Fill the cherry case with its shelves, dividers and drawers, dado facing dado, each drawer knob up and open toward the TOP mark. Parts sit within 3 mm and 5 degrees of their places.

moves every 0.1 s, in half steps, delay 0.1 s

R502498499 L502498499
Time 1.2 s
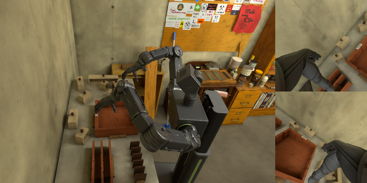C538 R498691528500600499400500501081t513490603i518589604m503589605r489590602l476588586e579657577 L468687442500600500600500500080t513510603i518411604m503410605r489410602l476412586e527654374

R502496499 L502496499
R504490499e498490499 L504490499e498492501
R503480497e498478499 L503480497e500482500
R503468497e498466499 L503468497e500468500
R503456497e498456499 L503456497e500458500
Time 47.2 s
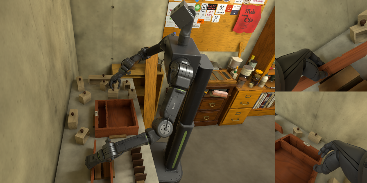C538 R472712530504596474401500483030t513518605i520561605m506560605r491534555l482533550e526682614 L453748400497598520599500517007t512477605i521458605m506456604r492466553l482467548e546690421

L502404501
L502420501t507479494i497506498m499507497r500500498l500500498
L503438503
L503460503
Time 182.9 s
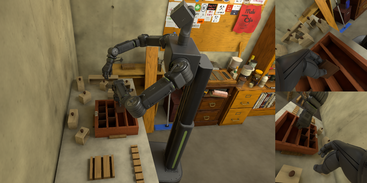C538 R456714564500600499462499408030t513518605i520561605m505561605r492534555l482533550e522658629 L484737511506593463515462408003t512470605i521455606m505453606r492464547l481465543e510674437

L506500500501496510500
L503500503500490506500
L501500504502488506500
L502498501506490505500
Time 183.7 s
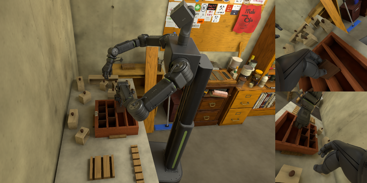C538 R455714564500600499462499408030t513518605i520561605m505561605r492534555l482533550e522658629 L485737511500596471524472407003t512470605i521455605m505453606r492464547l481465543e513675432

L509502468544502508500
L508506470542502506500
L506506479529500506500
hold
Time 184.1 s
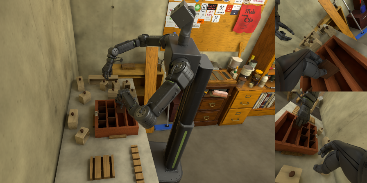C538 R456713564500600499462499408030t513518605i520561605m505561605r492534555l482533550e522658629 L486737507495600495524497403003t512470605i521455605m506454605r492464547l481465543e523674421

hold
hold
hold
hold
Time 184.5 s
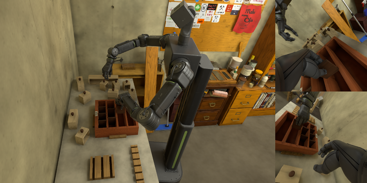C538 R456714564500600499462499408030t513518605i520561605m505561605r492534555l482533550e522658629 L486738506493600502525504403003t512470605i521455605m506454605r492464547l481465543e525674418

L501504496506500498500
L500510494510500497500
L500522494i498504499m499505498
L501532496
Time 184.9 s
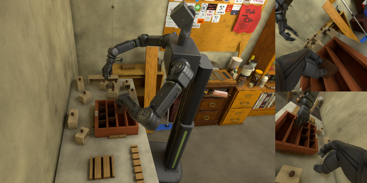C538 R456714564500600499462499408030t513518605i520561605m505561605r492534555l482533550e522658629 L486739505494600504525505403003t512470605i521455605m506454605r492464547l481465543e526674418

L501542498502500501500
L502548499
L504550499
L504548499
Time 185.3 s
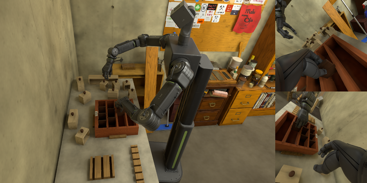C538 R456714564500600499462499408030t513518605i520561605m505561605r492534555l482533550e522658629 L486745505494600507525508403004t512470605i520454606m506453605r492464547l481465543e526676419

L504540499
L502532499
L502524499
L502516499
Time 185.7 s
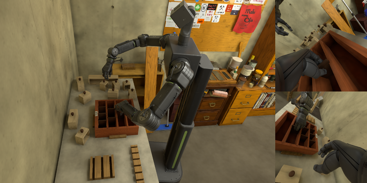C538 R456714564500600499462499408030t513518605i520561605m505561605r492534555l482533550e522658629 L486752505494600507525508403004t513470605i520454606m506453605r492464547l481465543e527679421

hold
L502502499
hold
hold
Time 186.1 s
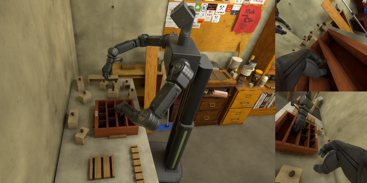C538 R456714564500600499462499408030t513518605i520561605m505561605r492534555l482533550e522658629 L486755505494600507525508403004t513470605i520454606m506453605r492464547l481465543e527680422

Lt501494498i500503499m500503498
Lt499500500i500501500m500501500
Lt500501500i500499500m500499500
Lt500501500i499498500m500498500
Lt500502500i500497500m500497500
Lt500503500i500497500m500497500
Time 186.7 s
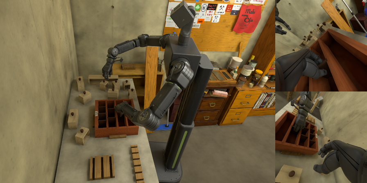C538 R456714564500600499462499408030t513518605i520561605m505561605r492534555l482533550e522658629 L486755505494600507525508403007t512472605i519452606m506451605r492464547l481465543e527680422

Lt500508500i500490500m500492500r500500502l501502502
Li500490500m500492500r500501503l500501502
Li500492499r500502504l500501503
Li500497499r500501505l500501502
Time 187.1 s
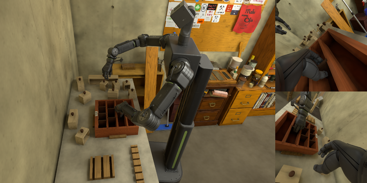C538 R456714564500600499462499408030t513518605i520561605m505561605r492534555l482533550e522658629 L486755505494600507525508403021t512478605i520444606m506444605r492465549l482466544e527680422

Ll501502503
Lm499499500r500500503l501501503
L502484499
L502456499r500500502e493478485
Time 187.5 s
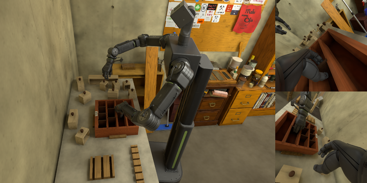C538 R456714564500600499462499408030t513518605i520561605m505561605r492534555l482533550e522658629 L486755505494600507525508403025t512480605i520441605m506442605r492466554l482468548e527680422

L502424499l500500501
L502402499l500500501
L504400501l500500501
L502410501
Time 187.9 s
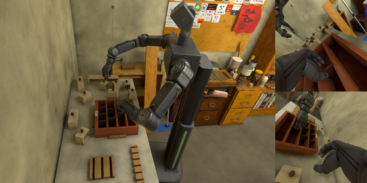C538 R456714564500600499462499408030t513518605i520561605m505561605r492534555l482533550e522658629 L486742505494600507525508403026t512480605i520441605m505441605r492466556l482467549e526674417

L502436501
L502464501
hold
hold
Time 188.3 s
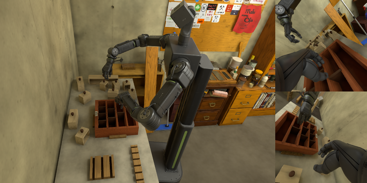C538 R456714564500600499462499408030t513518605i520561605m505561605r492534555l482533550e522658629 L486733505494600507525508403026t512480605i520441605m505441605r492466556l482467550e526671416

L502498499
hold
L499498498498498499500t500502500i500498500m500498500
L486500488491486497500t500504500i500496500m500496500
L470500478483472493500
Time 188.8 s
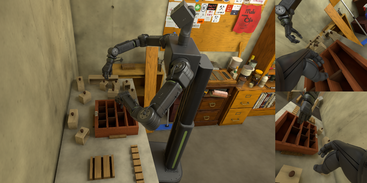C538 R456713564500600499462499408030t513518605i520561605m505561605r492534555l482533550e522658629 L485732504495600505527506404029t512482605i520440605m505439605r492466556l482467550e525671416

L453500462475456487500
L437498450470444482500
L428500440466436477500
L423498438467432474500
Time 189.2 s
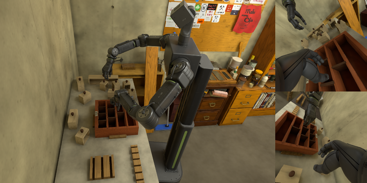C538 R456713564500600499462499408030t513518605i520561605m505561605r492534555l482533550e522658629 L478732498503600491548491413034t512484605i520437605m505437605r492466556l482467550e523671417

L420498434472428475500
L414498430479426477500
L412498424487424483500
L412498422492422488500e475490520
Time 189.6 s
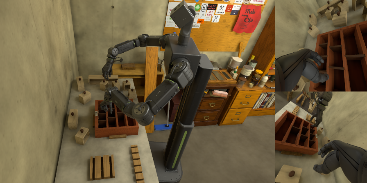C538 R456714564500600499462499408030t513518605i520561605m505561605r492534555l482533550e522658629 L462732485526595483579469447034t512484605i520437605m505437605r492466556l482467550e517670423

L413498418497420497500e479490515
L411498418499420504500
L413500418500422515500
L418500420500422521500
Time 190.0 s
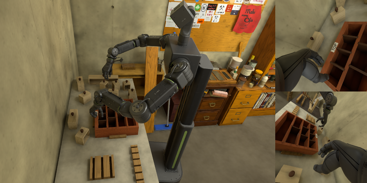C538 R456714564500600499462499408030t513518605i520561605m505561605r492534555l482533550e522658629 L449732474532594494593467482034t512484605i520437605m505437605r492466556l482467550e515669425

L425502424499426530500
L431502429494428535500
L434502434491432538500
L440504441488438537500
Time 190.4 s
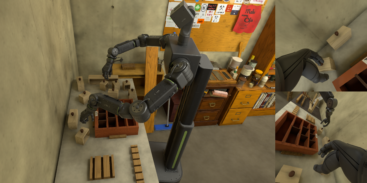C538 R456713564500600499462499408030t513518605i520561605m505561605r492534555l482533550e522658629 L435733462518598504595482524034t512484605i520437605m505437605r492466556l482467550e514670426

L456514457488454531500
L471524473490470522500
L488522487493484512500
L496514495
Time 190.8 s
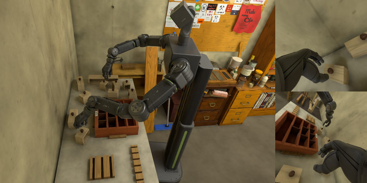C538 R456714564500600499462499408030t513518605i520561605m505561605r492534555l482533550e522658629 L426735455501600501588498548034t512484605i520437605m505437605r492466556l482467550e513673430

hold
hold
hold
hold
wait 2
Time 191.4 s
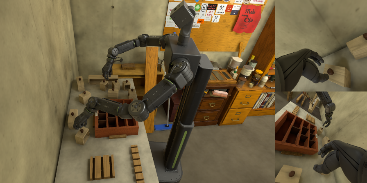C538 R456714564500600499462499408030t513518605i520561605m505561605r492534555l482533550e522658629 L426737454500600500587500550034t512484605i520437605m505437605r492466556l482467550e513674431

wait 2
L502518501
L501536504502500499500
L501548504
L501546502t501495500i500502500m500503500
L500542500t501489500i500508500m500509500e492508528
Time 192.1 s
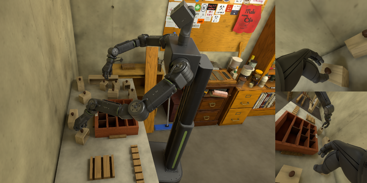C538 R456714564500600499462499408030t513518605i520561605m505561605r492534555l482533550e522658629 L426742455500600501587500550034t512484605i520437605m505437605r492466556l482467550e513676434

L502538499t500487500i500512500m500512500
L502524499500500500500t500494500i500511500m500508500
L504512499t500500499i500505500m500506500
Lt501494498i500500499m500502498
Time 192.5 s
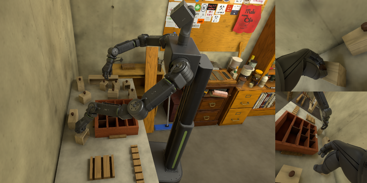C538 R456714564500600499462499408030t513518605i520561605m505561605r492534555l482533550e522658629 L426748455500600501587499550014t512474605i520447606m505447606r492466556l482467550e512677437

Lt501486496i500502499m500504498r500500498l500500499
Lt502481494i499506498m500505497l500500498
Lt501483494i499509497m500508497r500500497l501500498
Lm500509496l501500498
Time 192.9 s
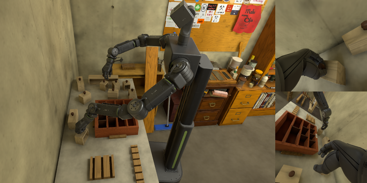C538 R456714564500600499462499408030t513518605i520561605m505561605r492534555l482533550e522658629 L426749455501600501587499550009t513470604i520448605m505448605r492466554l482467549e512677438

Li498510497r500500498l501500498
Li498509497r500500498l500500498
Lr500500498l500500498
hold
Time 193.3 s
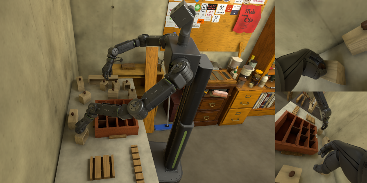C538 R456714564500600499462499408030t513518605i520561605m505561605r492534555l482533550e522658629 L426749455501600501587499550008t513470604i520449605m505449605r492466552l483467546e512677438

L502494501r499500498l500499498
L502484501
L504468499r500500498
L504444499
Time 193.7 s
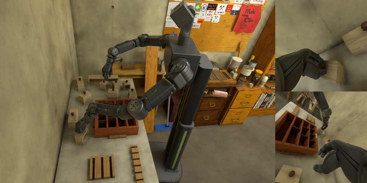C538 R456714564500600499462499408030t513518605i520561605m505561605r492534555l482533550e522658629 L426748455501600501587499550008t513470604i520449605m505449605r491466549l482466544e512677437

L504424499
L502408501r500499499l500499499
L502400499
L502402499
